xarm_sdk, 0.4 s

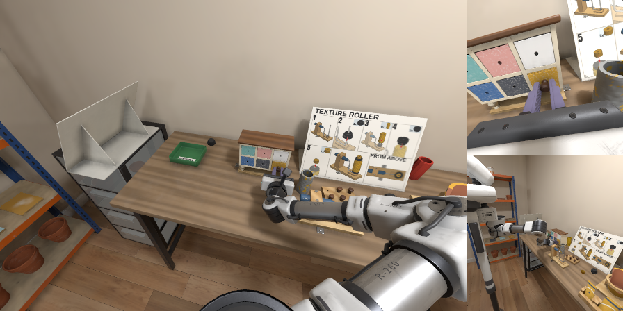R 809 -79 79, 98 -8 -21, -9 -100 0, 18. Base. Camera 254 14 615, 75 12 -65, 16 -99 0
arm.set_servo_cartesian([808.6, -78.8, 78.9, -179.2, -78.1, -5.7])
arm.set_gripper_position(136)
base.move(0.0, 0.0, 0.0)

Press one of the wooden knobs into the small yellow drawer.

arm.set_servo_cartesian([814.7, -78.8, 78.9, -179.2, -78.1, -5.8])
arm.set_gripper_position(1)
base.move(0.1, 0.1, 0.0)
